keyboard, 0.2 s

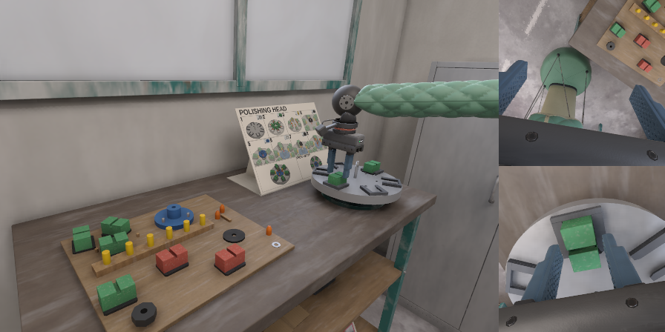R 279 291 801, 0 100 0, -63 0 78, 44. L -282 -131 251, 0 100 0, 46 0 89, 110. Camera 401, 1 33 94, 100 -4 0

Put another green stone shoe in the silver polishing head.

R> a11 r33 s4 L> s1
